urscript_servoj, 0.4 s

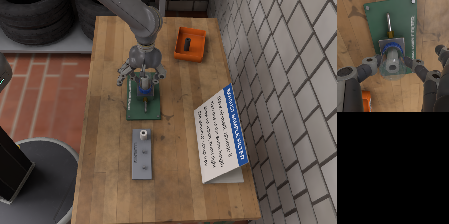R joints -67 54 -42 91 27 61 162, 534 368 965, -1 0 -100, -98 -18 1, 38, tips 0 -32 175, 30 94 176, 0 30 178, -30 103 174. Torso joints 871. Camera 765 -289 1824, -10 53 -84, 95 29 7
servoj([-1.1652, 0.9415, -0.7345, 1.5967, 0.4682, 1.0686, 2.8278])
rq_move(191)
set_thumb([0.000, -0.032, 0.175])
set_index([0.030, 0.094, 0.176])
set_middle([0.000, 0.030, 0.178])
set_ring([-0.030, 0.103, 0.174])
set_torso([0.871])

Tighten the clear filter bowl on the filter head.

servoj([-1.1595, 0.9300, -0.7216, 1.6057, 0.4669, 1.0522, 2.7881])
rq_move(185)
set_thumb([0.000, -0.035, 0.175])
set_middle([0.000, 0.032, 0.178])
